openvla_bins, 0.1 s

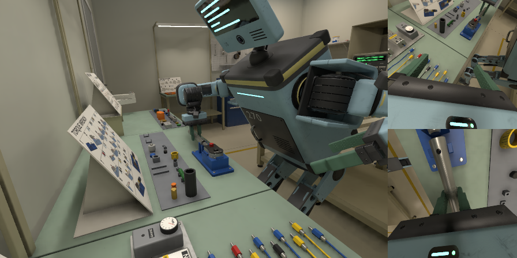R 11 41 965, 9 95 30, -94 18 -30, 24. L 263 52 382, -53 41 74, 72 -23 65, 110. Base. Camera 368, -6 -96 -28

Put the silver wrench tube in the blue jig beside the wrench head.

128 129 127 128 128 128 0 128 128 128 128 128 128 255 128 128 128
